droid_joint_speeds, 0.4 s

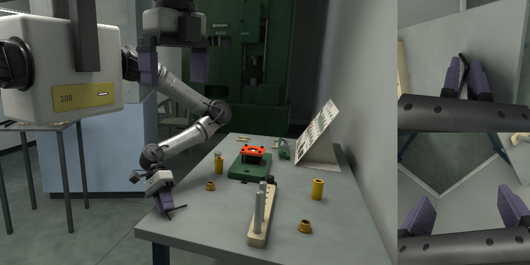R joints 107 33 -86 99 106 -100 86, 504 -125 1258, 0 0 -100, 30 96 0, 94. L joints 53 38 -118 130 -14 -72 -157, 312 80 848, 62 -35 -70, -74 1 -67, 15. Torso joints 412. Base. Camera 791 -517 1288, -50 82 -26, 85 52 1

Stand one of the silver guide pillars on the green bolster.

[0.00, 0.00, 0.00, 0.00, 0.00, 0.00, 0.00, 0.00, -0.05, 0.00, -0.02, 0.05, -0.06, -0.07, 0.00, 0.84, 0.000, 0.000, 0.000, 0.000]
